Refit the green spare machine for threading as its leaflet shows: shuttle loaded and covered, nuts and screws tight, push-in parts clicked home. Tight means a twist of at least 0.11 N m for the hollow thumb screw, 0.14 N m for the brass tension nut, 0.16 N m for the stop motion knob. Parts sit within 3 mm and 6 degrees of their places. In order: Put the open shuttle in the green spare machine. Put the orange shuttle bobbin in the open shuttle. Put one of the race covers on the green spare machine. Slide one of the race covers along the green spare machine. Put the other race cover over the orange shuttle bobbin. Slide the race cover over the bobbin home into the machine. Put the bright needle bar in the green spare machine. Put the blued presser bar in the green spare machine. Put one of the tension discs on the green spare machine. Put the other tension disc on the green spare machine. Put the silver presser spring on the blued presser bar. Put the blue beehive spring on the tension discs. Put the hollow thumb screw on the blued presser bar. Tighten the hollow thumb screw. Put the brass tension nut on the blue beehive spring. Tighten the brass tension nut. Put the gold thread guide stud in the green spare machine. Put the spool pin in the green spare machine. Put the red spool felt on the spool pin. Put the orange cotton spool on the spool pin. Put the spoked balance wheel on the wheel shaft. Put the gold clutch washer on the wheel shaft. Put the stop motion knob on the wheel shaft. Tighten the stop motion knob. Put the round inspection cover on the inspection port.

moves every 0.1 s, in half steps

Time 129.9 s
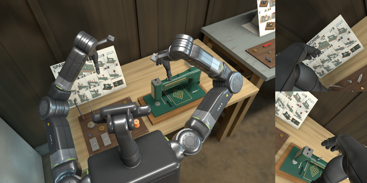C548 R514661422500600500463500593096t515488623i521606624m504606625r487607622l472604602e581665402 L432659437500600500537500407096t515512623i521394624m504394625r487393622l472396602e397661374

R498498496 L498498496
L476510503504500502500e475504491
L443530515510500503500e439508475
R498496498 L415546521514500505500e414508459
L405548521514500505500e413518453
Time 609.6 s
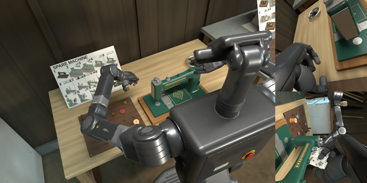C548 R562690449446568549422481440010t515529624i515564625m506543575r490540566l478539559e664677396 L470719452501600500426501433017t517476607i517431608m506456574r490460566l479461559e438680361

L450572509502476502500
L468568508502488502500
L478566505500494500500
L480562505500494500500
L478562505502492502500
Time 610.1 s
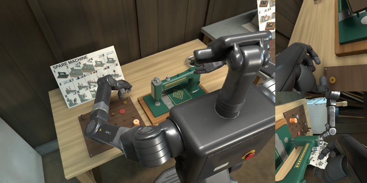C548 R562690449446568549422481440010t515529624i515564625m506543575r490540566l478539559e664677396 L459737454501600500437500422017t517476607i517431608m506456574r490460566l479461559e442685360

L478560503502494502500
L484548503
L494538502
L498530502
L500528502
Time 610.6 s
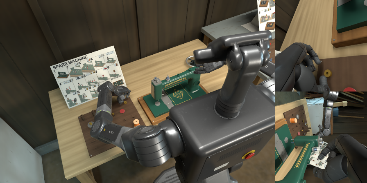C548 R562690449446568549422481440010t515529624i515564625m506543575r490540566l478539559e664677396 L455752456500600500440500420017t517476607i517431608m506456574r490460566l479461559e447688362

L498516500
hold
hold
hold
L500504500
L500508500
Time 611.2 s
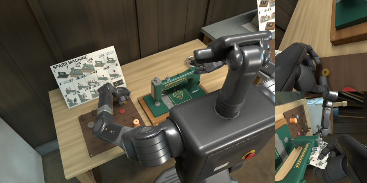C548 R562690449446568549422481440010t515529624i515564625m506543575r490540566l478539559e664677396 L455754456500600500440500420017t517476607i517431608m506456574r490460566l479461559e448689363

L500510500
L498510498
L498510498
L498510500
L498510500
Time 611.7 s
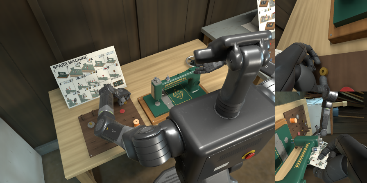C548 R562690449446568549422481440010t515529624i515564625m506543575r490540566l478539559e664677396 L455758456500600501440500420017t517476607i517431608m506456574r490460566l479461559e450689364

L500510500
L500510498
L500510498
L498506498
hold
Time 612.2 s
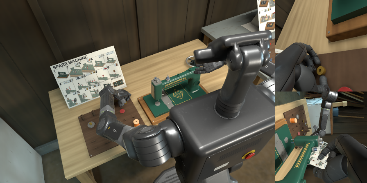C548 R562690449446568549422481440010t515529624i515564625m506543575r490540566l478539559e664677396 L455760456500600500440500420017t517476607i517431608m506456574r490460566l479461559e452690365

L500498498
hold
Lt501497500i500503500
Lt501495500i501505500
hold
Li500505500
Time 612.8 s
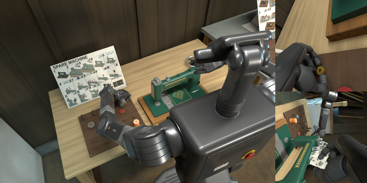C548 R562690449446568549422481440010t515529624i515564625m506543575r490540566l478539559e664677396 L455760456500600501440501420011t518472607i518435608m506456574r490460566l479461559e451690365

Lt500498500i500505500
Li500505500
Lt500498500i500503500
Lt500500499i500501499m500500499
Lt500497498i501503498m500500497r500500497l500499498
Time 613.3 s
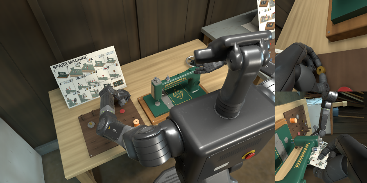C548 R562690449446568549422481440010t515529624i515564625m506543575r490540566l478539559e664677396 L455760456500600501440501420008t517471607i518439608m507456574r490460566l479461559e451690365

Li501504498l501500497
Lt501495498i501505498m500500497r500500497l501499497
Li501506498m500500497r500500497l501499498
Lm500500497r500500497l500500498
Lm500500497r500500497l500500498
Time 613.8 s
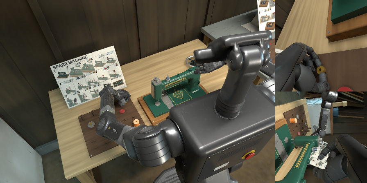C548 R562690449446568549422481440010t515529624i515564625m506543575r490540566l478539559e664677396 L455760456500600501440501420006t518469606i518439608m507456569r490460561l479460555e451690365

Lm500500497r500500497l500500498
hold
L498490498m500500497r500499497l500499498
L498484498
L498478498m500500497l500499498
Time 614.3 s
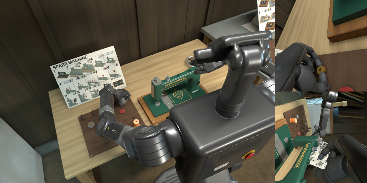C548 R562691449446568549422481440010t515529624i515564625m506543575r490540566l478539559e664677396 L455759456500600501440501420006t518469606i518439608m507456565r491459557l479459552e451690365

L498478498
L498476498m500499498r499499499l500499499
L500478498
L500486498
Lr500498499
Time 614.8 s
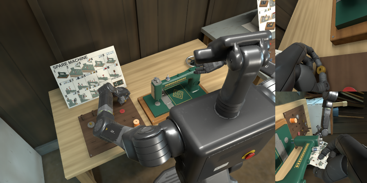C548 R562690449446568549422481440010t515529624i515564625m506543575r490540566l478539559e664677396 L455754456500600501440500420007t518469606i518439608m507455562r490457556l478458551e448689363

hold
hold
L502480498
L504462498
L502452496
L504452496e477484491
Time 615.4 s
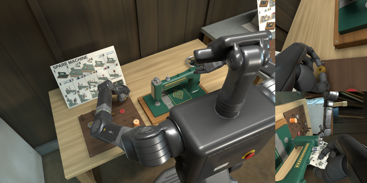C548 R562690449446568549422481440010t515529624i515564625m506543575r490540566l478539559e664677396 L455747456500600501440501420007t518469606i518439608m507455562r490457555l478458551e446688362

L512448497
L522444499
L528444500
L530442500500502498500
L530444498
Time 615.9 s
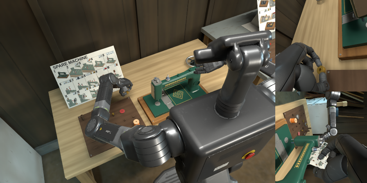C548 R562691449446568549422481440010t515529624i515564625m506543575r490540566l478539559e664677396 L462733456500600501440501420007t518469606i518439608m507455562r490457555l478458551e442684361

L528444498
L528444502500502500500
L528442504
L530444502
L530442500
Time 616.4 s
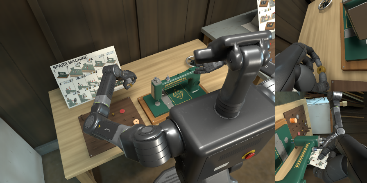C548 R562691449446568549422481440010t515529624i515564625m506543575r490540566l478539559e664677396 L469719457500600501439501421007t518469606i518439608m507455562r490457555l478458551e441680363

L528442500500502500500
L526442501
L528442498
L530444498500502498500
L538456498t499497499i501507497
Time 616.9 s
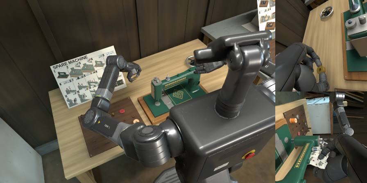C548 R562690449446568549422481440010t515529624i515564625m506543575r490540566l478539559e664677396 L477705458501600501438501422007t518469606i518439608m507455562r490457555l478458551e441676366

L544468500500504500500e507486518
L548476497
L546476497502504500500
L546476495
L548476495502504500500
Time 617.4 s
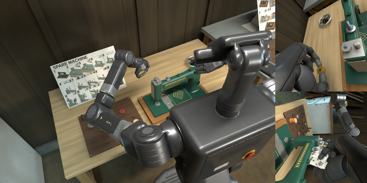C548 R562691449446568549422481440010t515529624i515564625m506543575r490540566l478539559e664677396 L490699458500600502435501424007t518469607i518439608m507455562r490457555l478458551e443674371

L548476495502504500500
L546478495
L546476495502504500500
L544474498
L546472497502504500500
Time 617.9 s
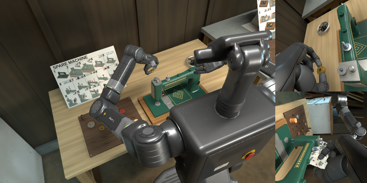C548 R562691449446568549422481440010t515529624i515564625m506543575r490540566l478539559e664677396 L502693458500600503433502426007t518469607i518439608m507455562r490457555l478458551e447672375

L546476495
L546486491
L545496487
L547500485
L549500483
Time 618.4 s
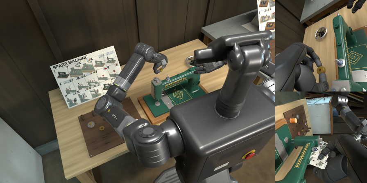C548 R562691449446568549422481440010t515529624i515564625m506543575r490540566l478539559e664677396 L514692456500600503433502426007t518469607i518439608m507455562r490457555l478458551e452672379

L549498485
L545502485
L530506490
L512510493
L502510496
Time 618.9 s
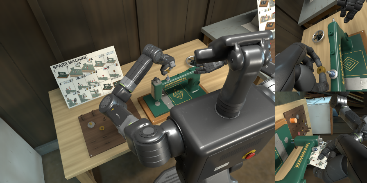C548 R562691449446568549422481440010t515529624i515564625m506543575r490540566l478539559e664677396 L522693454500600503432502426007t518469607i518439608m507455562r490457555l478458551e456674381

L500510496
L502510498
L502510498
L502506498
L500500498
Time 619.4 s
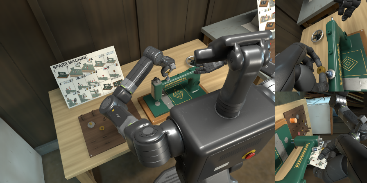C548 R562690449446568549422481440010t515529624i515564625m506543575r490540566l478539559e664677396 L523696454500600503432502426007t518469607i518439608m507455562r490457555l478458551e456675380

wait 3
L498500498502500500500
hold
L498502498504500500500
L498502498
L496502498504500502500
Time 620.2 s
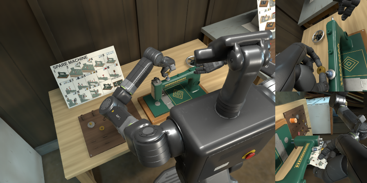C548 R562690449446568549422481440010t515529624i515564625m506543575r490540566l478539559e664677396 L523697454500600505432504426007t518469607i518439608m507455562r490457555l478458551e456676380

L498500498
L498500498
L500502496
L498504496
L498504498
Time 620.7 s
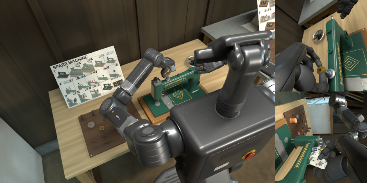C548 R562690449446568549422481440010t515529624i515564625m506543575r490540566l478539559e664677396 L523697454499600506432504426007t518469607i518439608m507455562r490457555l478458551e456677379

hold
L498502498
L498504498
L498504498
L498502498
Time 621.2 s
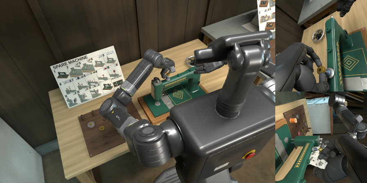C548 R562690449446568549422481440010t515529624i515564625m506543575r490540566l478539559e664677396 L523699454499600506432504426007t518469607i518439608m507455562r490457555l478458551e456677379

L498504498
L500504498
L500504498
L500502498
L500504498
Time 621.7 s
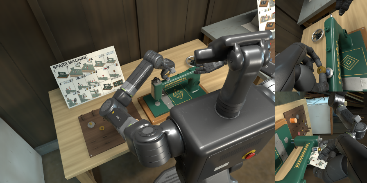C548 R562690449446568549422481440010t515529624i515564625m506543575r490540566l478539559e664677396 L523700454499600506432504426007t518469607i518439608m507455562r490457555l478458551e456678379

L500504498
L498498498
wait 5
Lt501497499i501505497
L500498498t500499500i500502499
Lt500501500i500499500
hold
Lt500502500i500498500
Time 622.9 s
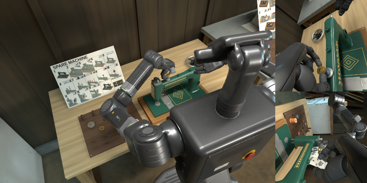C548 R562690449446568549422481440010t515529624i515564625m506543575r490540566l478539559e664677396 L523700454499600506432504426009t518470607i518438609m507455562r490457555l478458551e456678379

Lt500503501i500498500
Li500498500
Lt500502500
Lt500499499i500498500m500501505r500501502l500500502
L498498496498498500500m500502507r500502506l501502505
L498498496494496498500i499499499m500501509r500502504l501503505
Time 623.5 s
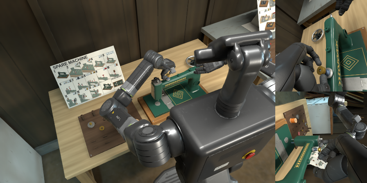C548 R562691449446568549422481440010t515529624i515564625m506543575r490540566l478539559e664677396 L523700454499600506433504426011t518472607i518435609m507456567r490458558l478458553e456678379

L500498498492496498500r500502507l501502505
L498500498492496498500m500500504l500500503
L498498498494496498500m500500503r500501505l500500502
Lr500500502l500500502
hold
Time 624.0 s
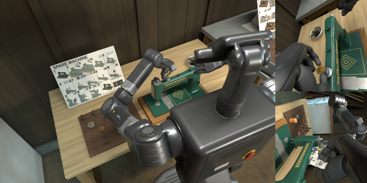C548 R562691449446568549422481440010t515529624i515564625m506543575r490540566l478539559e664677396 L523701454501600500435500424011t518472607i517435608m507457574r490460566l479460559e457677380

hold
Lt500495499i501504500
Li501505500
hold
L500498498t500502500
Lt500499499i500502499m500500499
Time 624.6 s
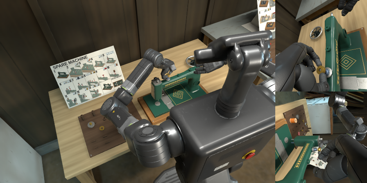C548 R562690449446568549422481440010t515529624i515564625m506543575r490540566l478539559e664677396 L523701454501600500435500424008t518470607i518438608m507457574r490460566l479460559e457677380

Lt500496498i500504498m500500497r500500498l500500498
Lt500494497i500504497r500500497
Lt500494498i501505498m500500497l501500497
Li501506498m500500497r500500497
Lm500500497r500500497l501499498
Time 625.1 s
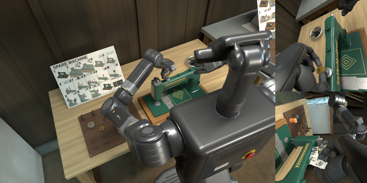C548 R562690449446568549422481440010t515529624i515564625m506543575r490540566l478539559e664677396 L523701454501600500435500424006t518469607i518439608m507457570r490460562l479460556e457677380

Lm500500497l500500498
Lm500500497r500500497l500500498
hold
Lm500500497r500499497l500500498
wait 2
Lm500499498r499499499l500499498
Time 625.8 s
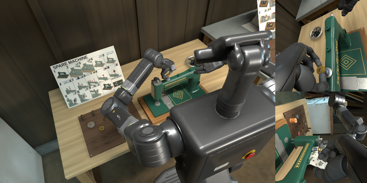C548 R562690449446568549422481440010t515529624i515564625m506543575r490540566l478539559e664677396 L523700454501600500435500424006t517469607i518439608m507456564r490459557l479460552e457677380

hold
hold
Lm500499499r500499499l500499499
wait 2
Lt501496498i501503498m500500501r500501501l500501501
Lt500501500i500497500m500501502r500501502l500501502
Lt500503500i500495500m500501503r500501503
Lt500503500m500501503r500500503l501500502
Lt501502500i499498500m500500503l501500502
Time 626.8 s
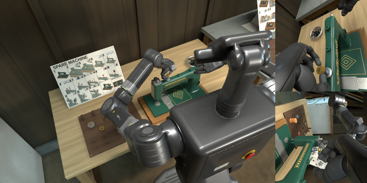C548 R562690449446568549422481440010t515529624i515564625m506543575r490540566l478539559e664677396 L523701454501600500435500424010t518471607i518435608m507456565r490459558l478459553e457677380

Lr500500502
Lt502499500m500500502
Lt501497499i501503499l500500501
Lt500494499i501507499r500500501
Lt500491498i502510498m500500501
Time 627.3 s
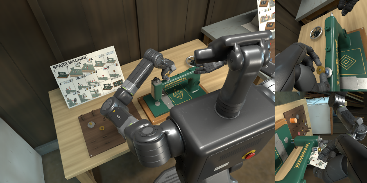C548 R562690449446568549422481440010t515529624i515564625m506543575r490540566l478539559e664677396 L523701454501600500435500424008t519470606i518437607m507456568r490459561l478459555e457677380

Lt498492498i501508498r500500501
Ll500501501
Lt497493497i501507497
Lt497492497i503508497r500500501
Lt497492497i504508497
Lt496491497i504508497m500500501
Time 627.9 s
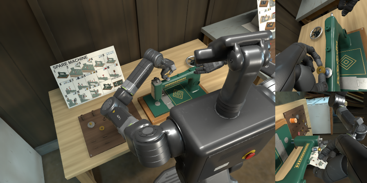C548 R562690449446568549422481440010t515529624i515564625m506543575r490540566l478539559e664677396 L523700454501600500435501424006t515469607i521439608m507456569r490459562l478460556e457677380

Lt497490497i503509497
Lt498490497
Lt500490497i500509497
Lt498498500i502501500
Lt497501500i503498500
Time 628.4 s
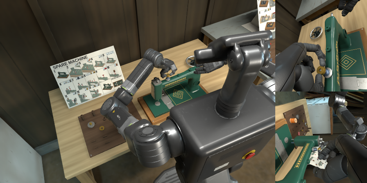C548 R562690449446568549422481440010t515529624i515564625m506543575r490540566l478539559e664677396 L523700454501600500435501424002t508466608i527443608m507456570r490459563l478460556e457677380

Lt497502499i503496499
Lt500502499i501495500
Lt505503499i495495500
Lt511503500i490495500
Lt512503500i489497500
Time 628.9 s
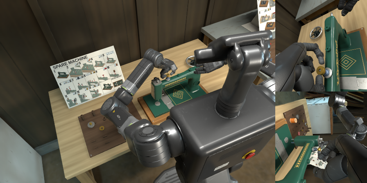C548 R562691449446568549422481440010t515529624i515564625m506543575r490540566l478539559e664677396 L523701454501600500435500424009t511470607i525436608m507456570r490459563l478460556e457677380

Lt509500500i493500500
Lt504496499i498505499
Lt501492498i501509498
Lt500491498i501510498
Lt498493498i501507498
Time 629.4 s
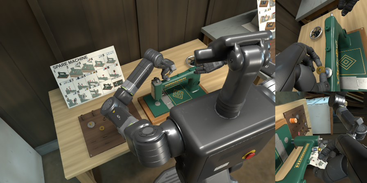C548 R562690449446568549422481440010t515529624i515564625m506543575r490540566l478539559e664677396 L523701454501600500435500424007t519469607i518439608m507456570r490459563l478460556e457677380

Li501507497
Lt497492497i502507497
Lt497492497i503507497
Lt496491497i504508497
Lt496490497
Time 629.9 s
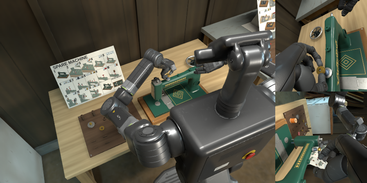C548 R562690449446568549422481440010t515529624i515564625m506543575r490540566l478539559e664677396 L523700453501600500435500424006t514469607i521439609m507456570r490459563l478460556e457677380

Lt497490497i502509497
Lt499490497
Lt500490497
Lt497499499i503500499
Lt496502499i504497499
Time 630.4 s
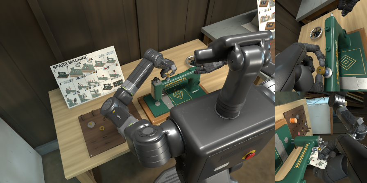C548 R562690449446568549422481440010t515529624i515564625m506543575r490540566l478539559e664677396 L523700453501600500435501424002t508466608i526442609m507456570r490459563l478460556e457677380

Lt498502499i503496499
Lt503503499i498495500
Lt509503500i492495500
Lt513503500i489496500
hold
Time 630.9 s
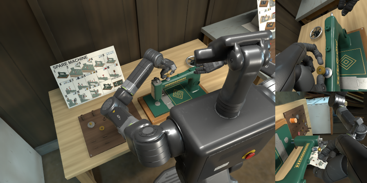C548 R562691449446568549422481440010t515529624i515564625m506543575r490540566l478539559e664677396 L523701454501600500435500424010t514471607i522435608m507456570r490459563l478460556e457677380

Lt506498499i496503499
Lt502494499i500508499
Lt500491498i501510498
Lt498492498i501508498
hold
Lt497492497i502507497
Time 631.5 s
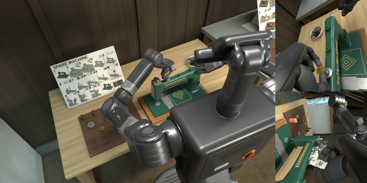C548 R562690449446568549422481440010t515529624i515564625m506543575r490540566l478539559e664677396 L523700454501600500435500424006t518469607i518439608m507456570r490459563l478460556e457677380

Lt497492497i503508497
Lt497492497i504508497
Lt497491497i504508497
Lt498490497i503509497
Lt498490497
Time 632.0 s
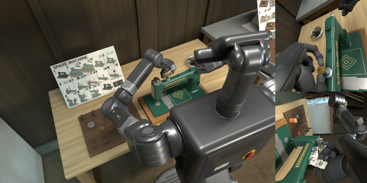C548 R562690449446568549422481440010t515529624i515564625m506543575r490540566l478539559e664677396 L523700454501600500435501424004t511468607i525441608m507456570r490459563l478460556e457677380

Lt500490497
Lt498498499i502501499
Lt497501500i504497500
Lt497502500
Lt501503499i500495500
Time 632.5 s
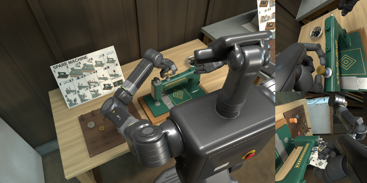C548 R562690449446568549422481440010t515529624i515564625m506543575r490540566l478539559e664677396 L523701454501600500435500424004t506467607i530440608m507456570r490459563l478460556e457677380

Lt507503499i494495500
Lt512503500i489495500
Lt512502500i490497500
Lt507499500i494501500
Lt503496499i499506499
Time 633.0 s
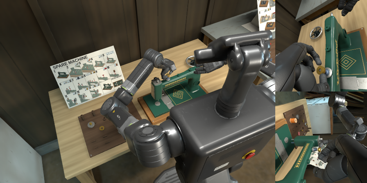C548 R562690449446568549422481440010t515529624i515564625m506543575r490540566l478539559e664677396 L523701454501600500435500424011t518471607i519434608m507456570r490459563l478460556e457677380

Lt500492498i500510498
Lt498492497i501509497
Lt498493498
Li502507497
L498500498t497492497
